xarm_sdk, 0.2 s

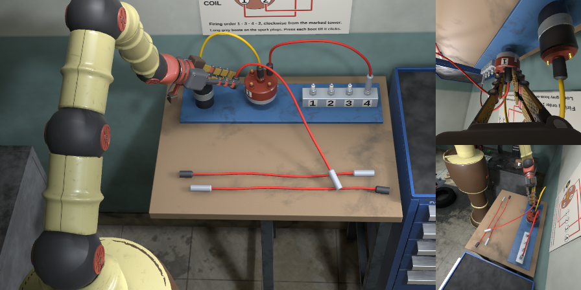R 687 -368 1086, 29 -73 -62, 89 44 -10, 18. Camera -588 -288 2455, 61 -1 -79, -11 -99 -7
arm.set_servo_cartesian([686.8, -367.6, 1086.4, -170.5, 50.8, 123.7])
arm.set_gripper_position(117)

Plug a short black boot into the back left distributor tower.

arm.set_servo_cartesian([713.4, -389.7, 1094.4, -172.7, 60.8, 123.8])
arm.set_gripper_position(2)
